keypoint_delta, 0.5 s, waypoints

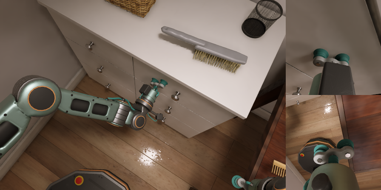R 284 575 -69, 0 100 0, 84 0 -54, 40. L 76 701 303, 54 0 84, 64 -65 -41, 40. Camera 1381, 1 95 32, 100 -1 0

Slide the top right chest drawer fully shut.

R500500500 L504499507
